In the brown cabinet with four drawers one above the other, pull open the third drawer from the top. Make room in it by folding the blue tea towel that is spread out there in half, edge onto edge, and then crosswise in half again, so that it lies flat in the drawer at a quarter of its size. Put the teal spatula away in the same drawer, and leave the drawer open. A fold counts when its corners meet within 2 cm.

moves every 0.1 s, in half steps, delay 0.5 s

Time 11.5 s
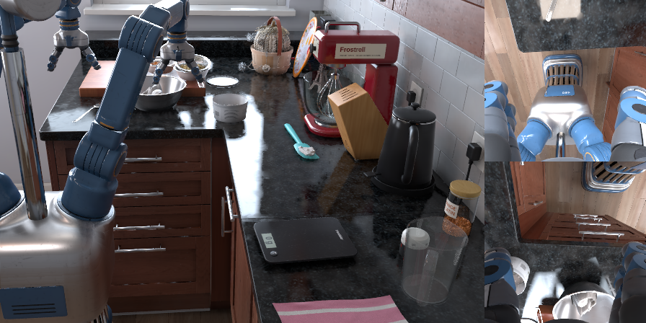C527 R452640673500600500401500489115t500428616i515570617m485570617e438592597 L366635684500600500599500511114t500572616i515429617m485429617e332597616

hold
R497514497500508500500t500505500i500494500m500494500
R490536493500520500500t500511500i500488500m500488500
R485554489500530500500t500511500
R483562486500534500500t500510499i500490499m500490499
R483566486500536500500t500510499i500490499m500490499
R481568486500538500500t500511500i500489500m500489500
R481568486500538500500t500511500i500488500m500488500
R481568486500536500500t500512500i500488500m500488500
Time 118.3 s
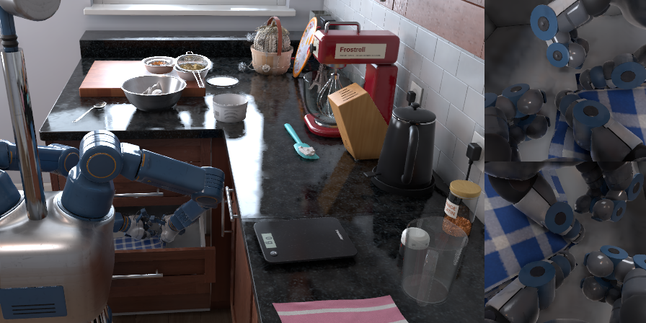C527 R432800686451572548518454587006t500500614i515527595m485528595e480705611 L422800690573553543538520410006t500501614i515472596m485472595e361701641

L500508487
R501506504 L502508486
L502506486
L502506486t500505503
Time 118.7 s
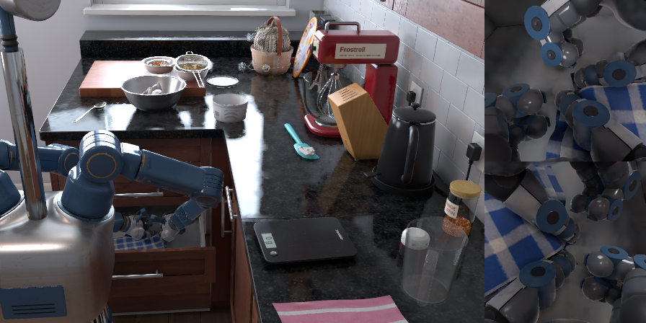C527 R432800688450572548518454587005t500500614i515527595m485528595e479705612 L422800690573553543538520410006t500501614i515472596m485472595e361701641

L502506486
hold
Lt500506503
hold
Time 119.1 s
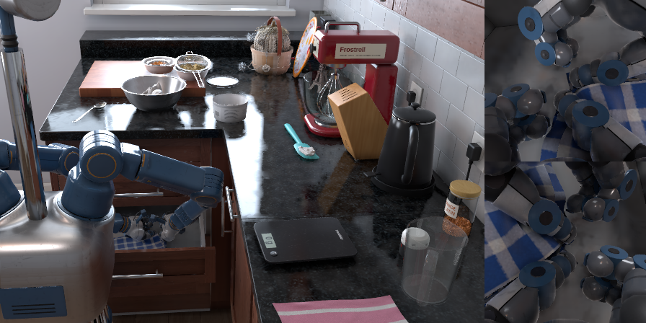C527 R432800688451572548518454587005t500500614i515527595m485528595e479705612 L422800689573553543538520410004t500499613i515472596m485472595e362701641

hold
Rt500495502
Rt500496502 Lt500506504
R502502501t500495502
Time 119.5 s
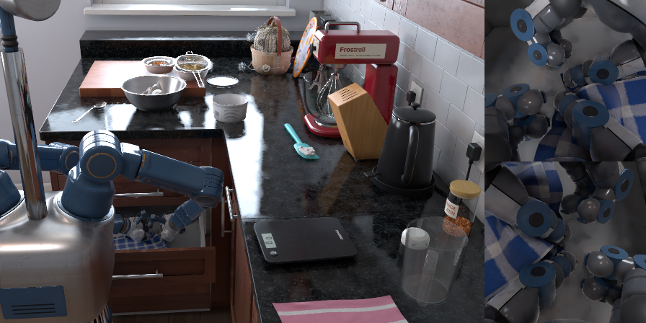C527 R432800688451572548518454587005t500500614i515527595m485528595e479705612 L422800687573553543538520410005t500499613i515472596m485472595e363700641

R504498499t500497502
R507494498t500499501
R508488494t500499501 Lt500506503
R507482492t500502499
R503476490
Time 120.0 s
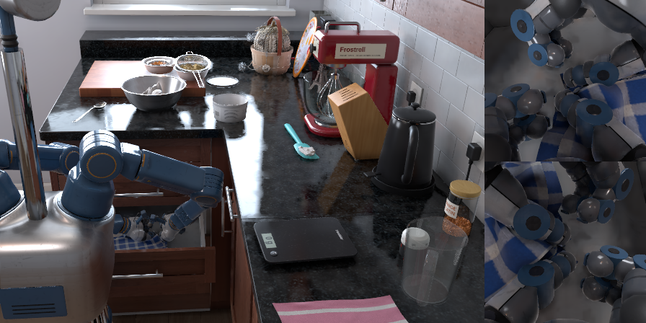C527 R432800688451572548518454587005t500500613i515527595m485528595e479705612 L422800687573553543538520410005t500500614i515472596m485472595e363700641

R501472490
R501472490 Lt500505503
R500478492t500501500 Lt500504503
R501490496
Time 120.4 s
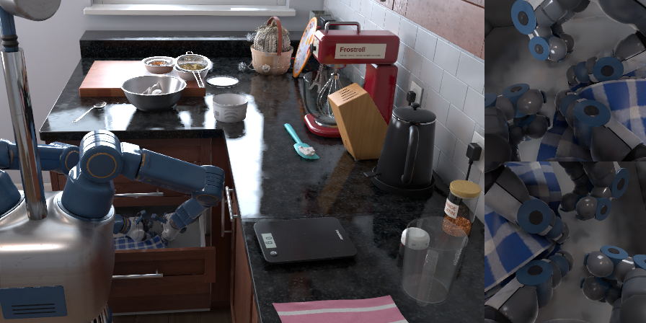C527 R433798687451573548518454587007t500498615i515527595m485528595e480703611 L422800687573553543538520410006t500501614i515472596m485472595e363700641

Lt500505503
R500500500t500499500 Lt500506503
hold
R494502498
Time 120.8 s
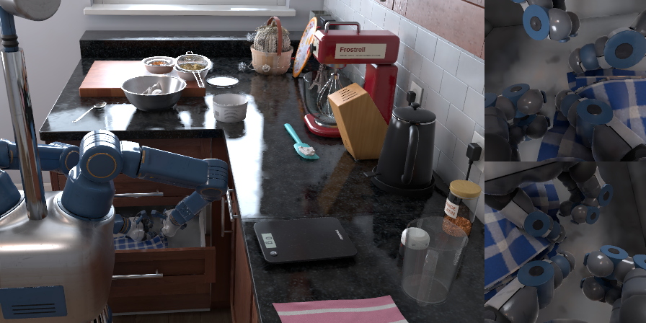C527 R433793685451573548518454587006t500499614i515527595m485528595e483697611 L422800687573553543538520410006t500501614i515472596m485472595e363700641

R485506495
R477510493t500501500 Lt500504502
R480514490 Lt500503501
R490514486 Lt500502501
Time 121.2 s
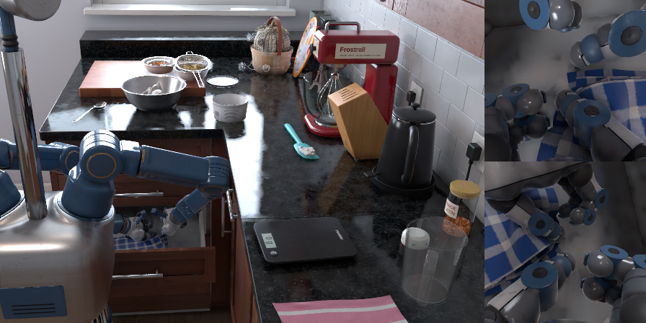C527 R433791684451573548518454587005t500500614i515527595m485528595e483696611 L422800687573553543538520410006t500501614i515472596m485472595e363700641

R499514483t500500501 Lt500501501
R505514485 L499506496t500500501
R507510483 Lt500499500
R508508481 Lt500498499
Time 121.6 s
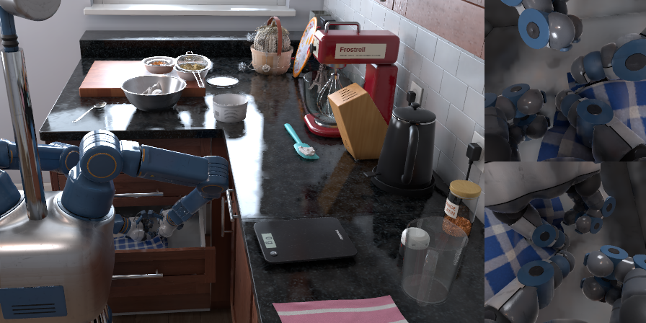C527 R430793683451572548518454587006t500499614i515527595m485528595e483696612 L422800687573553543538520410006t500501614i515472596m485472595e363700641

R509506478497500495500 Lt500500499
R510504476497498491500
R510500474494496486500 Lt500501500
R511500472493496483500 Lt500499500
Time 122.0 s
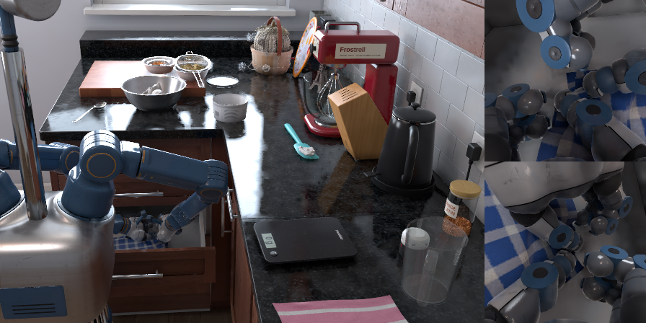C527 R430796680451573548518454587006t500499614i515527595m485528595e483699610 L422800687573553543538520410005t500499613i515472596m485472595e363700641

R511498472491496482500 Lt500499500
R511498472491494482500e478440571 Lt500498499
R511500472493496481500e470450570
R511500472494496486500e476460549
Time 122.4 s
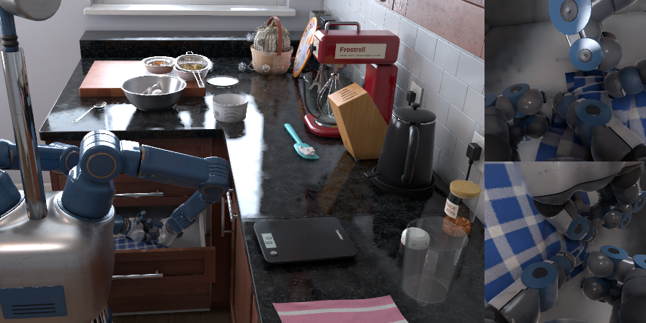C527 R432797675454576546515455588006t500499614i515527595m485528595e484696610 L422800687573553543538520410003t500498612i515472596m485472595e363700641

R511498472497498491500
R512494474
R515486479 Lt500501500
R519478487
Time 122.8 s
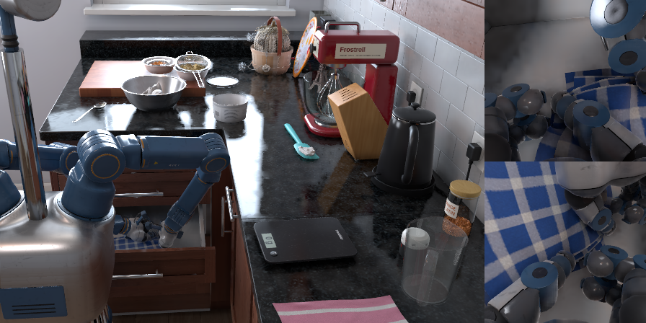C527 R434797669463584540506459591006t500499614i515527595m485528595e481683623 L422800687573553542538520410001t500496611i515472596m485472595e363700641

R518472495 Lt500501501
R516476501
R508488502
hold
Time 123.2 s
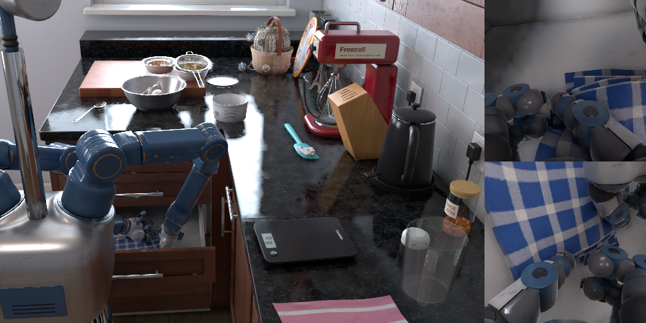C527 R436796663468587538503461592006t500499614i515527595m485528595e479677629 L422800687573554542538520410001t500496610i515472596m485472595e363700641

hold
L498494499
L497486501t500502501
L496480501
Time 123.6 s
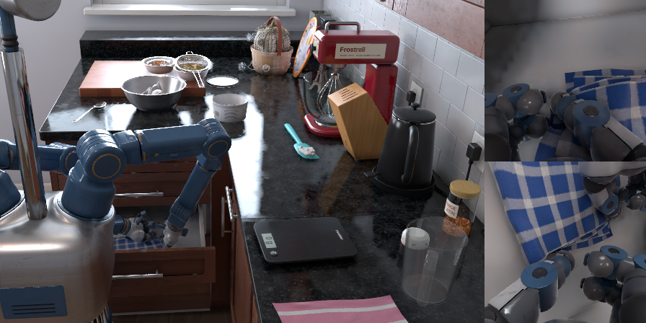C527 R440791662468587538503461592006t500499614i515527595m485528595e482672625 L422800687573554542538520410001t500496611i515472596m485472595e363700641

L492478500t500503502
L489476501
L489476501t500502502
L494486500
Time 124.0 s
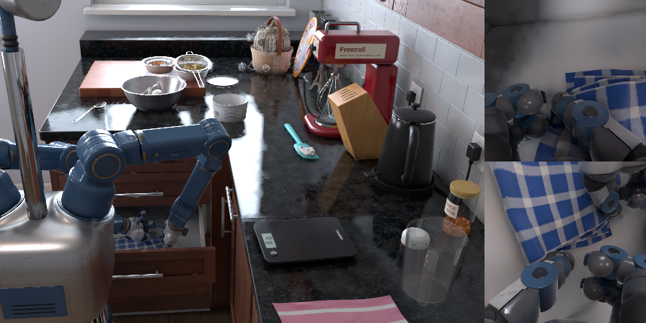C527 R440791662468587538503461592006t500499614i515527595m485528595e482672625 L422799687573554542538520410001t500496611i515472596m485472595e363699641

L497494501t500502501
hold
Lt500501501
R499500502499500502500 L500500500
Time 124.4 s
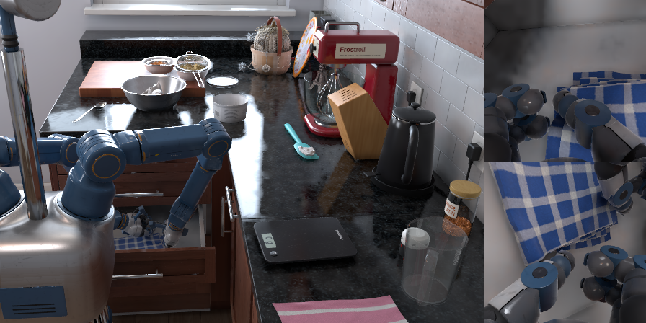C527 R440791662468587538503461592006t500499614i515527595m485528595e482672625 L420795687573554543538520410004t500499613i515472596m485472595e363694643

R494504519503502511500 L504504501
R489510536509504519500 L507506504498502499500
R488512546509506524500 L509508505
R491510550509506524500 L507508504499504497500
R495510544509506519500 L506508506
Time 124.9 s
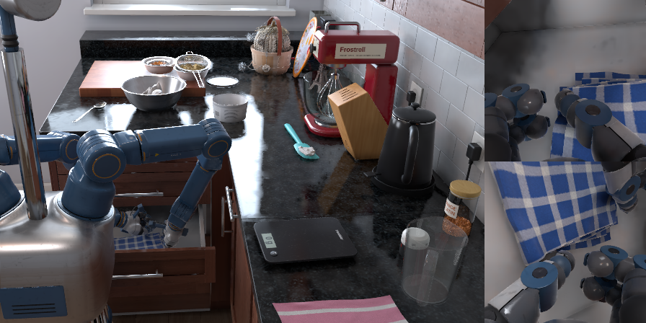C527 R440791662468587538503461592006t500499614i515527595m485528595e482672625 L420793687573554542538520410006t500500614i515472596m485472595e362691644

R503500503502500501500 L503500497499500502500
L498494493501498503500
R501498504
hold
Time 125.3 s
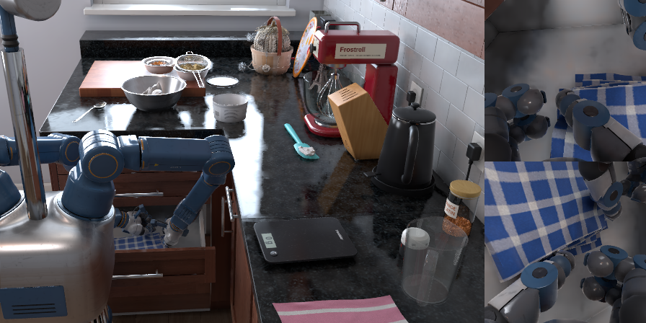C527 R438793669458580542510458590006t500499614i515527595m485528595e486684612 L421795688573554541537519409006t500501614i515472596m485472595e362693644

hold
R496506505497498495500
R494506513495498488500
R492504519496498484500
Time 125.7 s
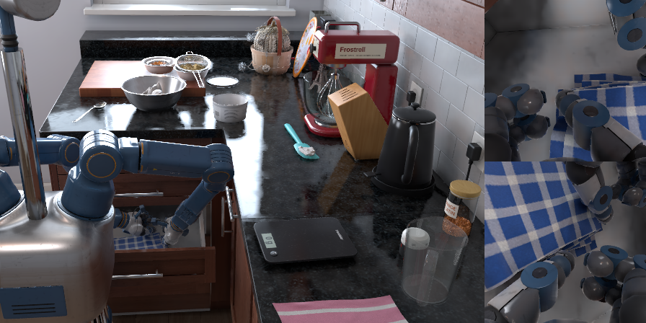C527 R438793670457579543511457590006t500499614i515528595m485528595e486686610 L421795688574554541537519409006t500501614i515472596m485472595e362694644

R494504519496498484500
R495504517496498486500
R495504515498498487500
R497502510
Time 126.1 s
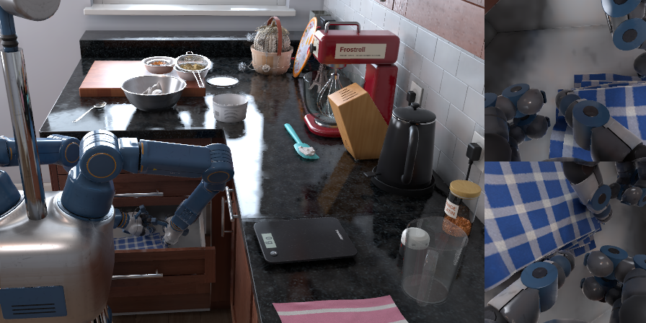C527 R437793671458580543510457590006t500499614i515528595m485528595e485685613 L421795688574554541537519409006t500501614i515472596m485472595e362694644

hold
hold
hold
R498504506503500505500 L504506508498500499500
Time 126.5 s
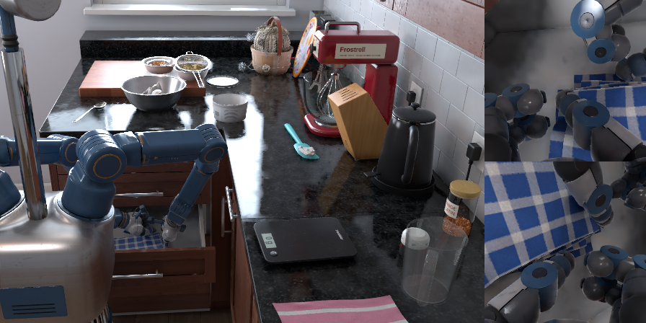C527 R436794675466585539504459591006t500499614i515528595m485528595e477678631 L421795688574554541537519409006t500501614i515472596m485472595e362694644

R498510512507502511500 L508514515499502497500
R498512514509504511500 L510518516499502497500
R498510514510504509500 L509514513
R500512508506502506500 L503512509
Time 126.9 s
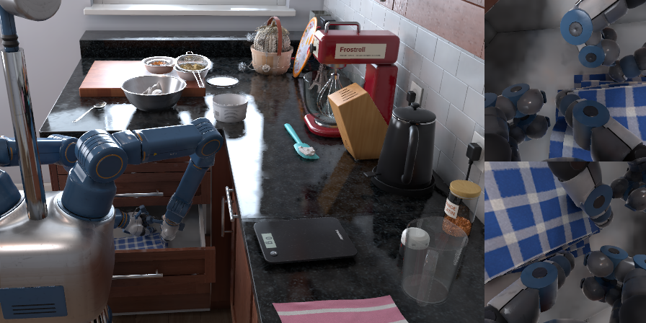C527 R436795676469587539503460591006t500499614i515528595m485528595e475676635 L421795688574554541537519409006t500501614i515472596m485472595e362694644

R501514503 L499512502
R498514499 L499512497498500499500e469518507
R498514499 L500506500e447520515
L497504501500500500500e461514511
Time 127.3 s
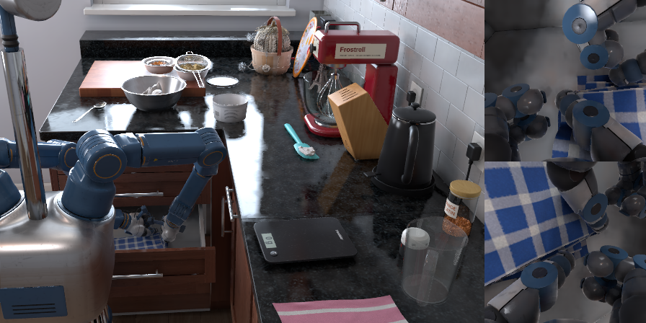C527 R435797678465583543506456590006t500499614i515528595m485528595e478683629 L423797690575553540536517408006t500501614i515472596m485472595e361699643

R500506500 Le487506502
Lt500502501
hold
Rt500496502
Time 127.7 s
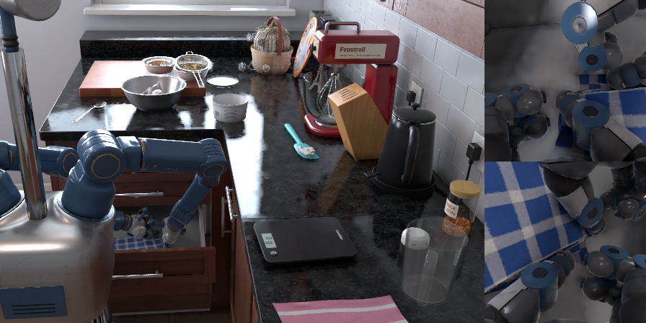C527 R435799680463581546508454588006t500500614i515528595m485528595e480689624 L424800691575553539536517408005t500500614i515472596m485472595e357703642

R499506502t500496503
R498506506t500494503 L500504500499500502500
R496504507t500493504
R495506509 Lt500502502
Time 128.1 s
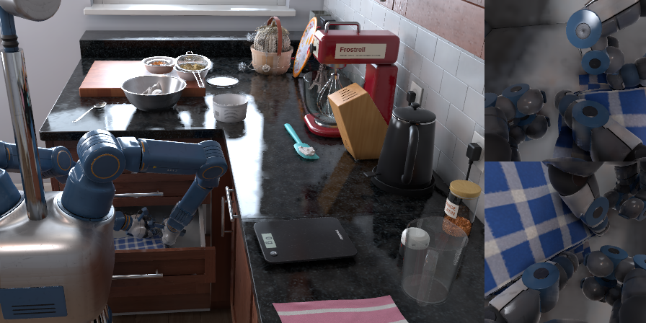C527 R435800679463581546508453588003t500502612i515528595m485528595e480690624 L423800692575553540536517408005t500500614i515472596m485472595e353705644

R495506509t500493505
R496506507
R496506507t500492505
R496506507 Lt500503502
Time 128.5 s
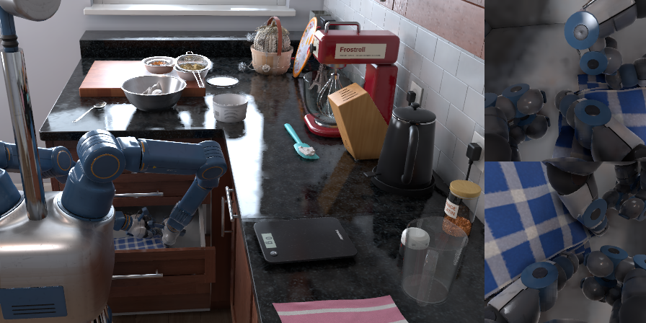C527 R435800680463581546508453588003t500502612i515528595m485528595e479690624 L423800692575553540536517408005t500500614i515472596m485472595e353705644

R496506507
Rt500491505
Rt500491505
hold
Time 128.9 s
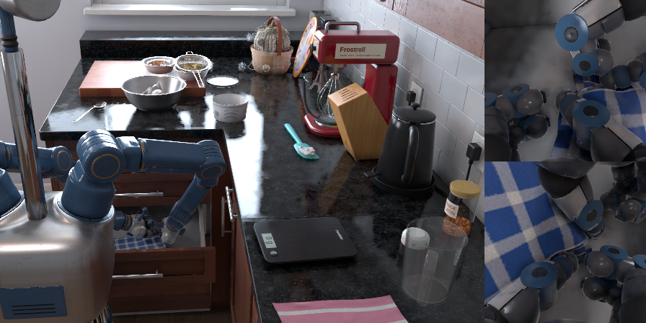C527 R434800682463581546508453588003t500502612i515528595m485528595e479690625 L423800692575553540536517408006t500500614i515472596m485472595e353705644

R498508499t500490505
R500506494
R503504490
R506502487t500488507
R508498488t500491505
R509492492t500489506
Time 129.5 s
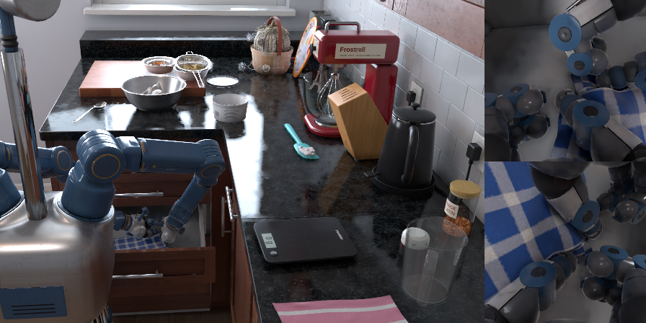C527 R434800683463581546508453588004t500501613i515528595m485528595e478690626 L423800692575553540536517408006t500501614i515472596m485472595e353705644

R508486496
R507482504t500495502
R508482509t500500499
R506488508t500507497
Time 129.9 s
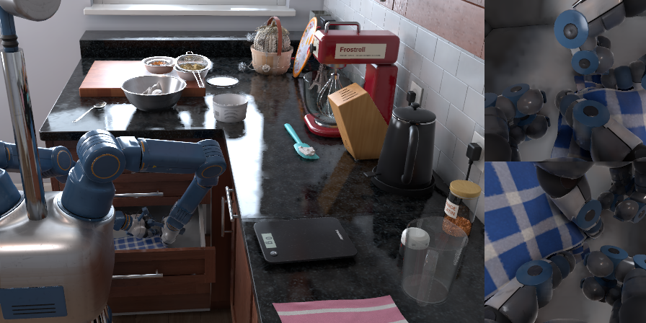C527 R435800681463580546508453588006t500499614i515528595m485528595e479689625 L423800692575553540536517408006t500501614i515472596m485472595e353705644

Rt500509496 Lt500504502
Rt500507497
hold
R499500502
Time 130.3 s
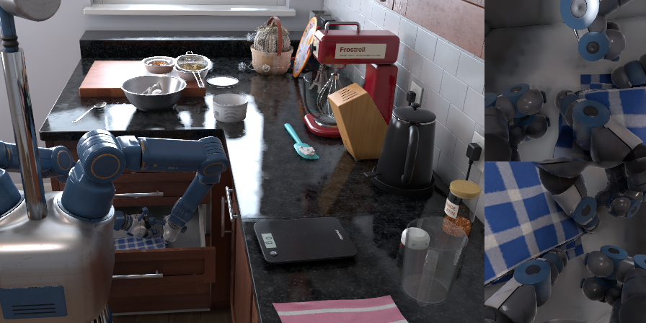C527 R436797681463581546508454588015t500490619i515528595m485528595e480686624 L423800692575553540536517408006t500501614i515472596m485472595e353705644

R495504509 Lt500503502
R491510516
R490512520
R491512516
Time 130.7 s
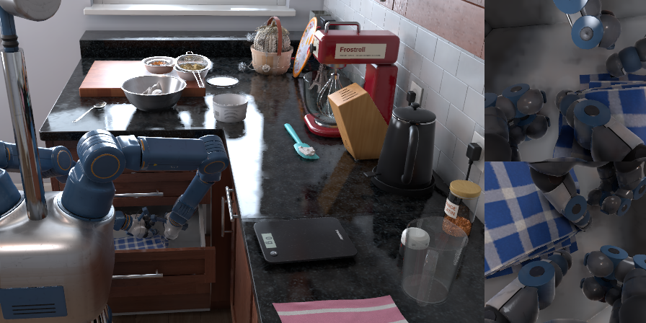C527 R437795682463581546508454588008t500497615i515528595m485528595e481685624 L423800692575553540536517408006t500501614i515472596m485472595e353705644

R493512510
R496514505
R499514502
R500514500
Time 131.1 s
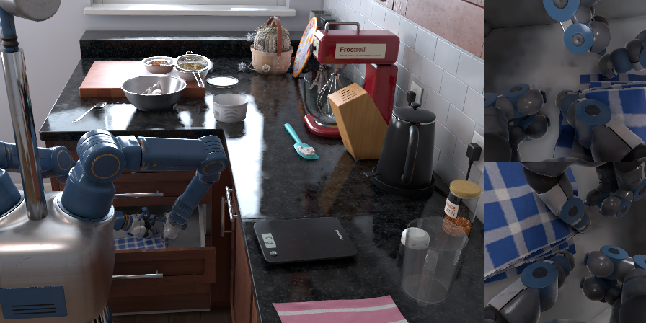C527 R436796684463581546508454588006t500499614i515528595m485528595e479686625 L423800692575553540536517408006t500501614i515472596m485472595e353705644

R499510502
R498508506
R495506509t500497502
R493504508
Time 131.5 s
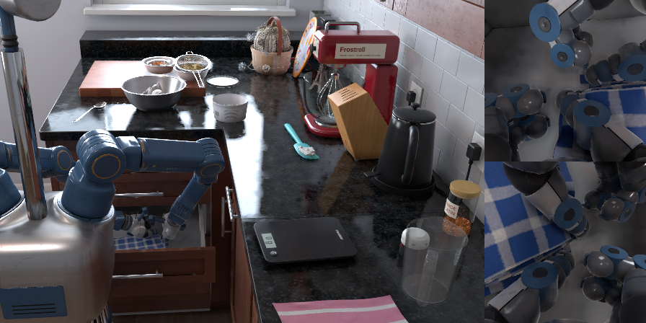C527 R434799686463581546508454588006t500499614i515528595m485528595e478690627 L423800692575553540536517408006t500501614i515472596m485472595e353705644

R494504506t500496503
R496504507t500495503
R496504507
R494504506t500494504
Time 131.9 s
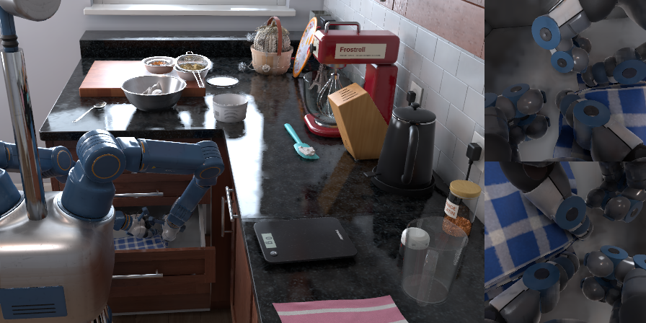C527 R434800687463581546508453588002t500503612i515528595m485528595e477691627 L423800692575553540536517408006t500501614i515472596m485472595e353705644

R496504505t500492505
Rt500491505
Rt500491505
Rt500491505
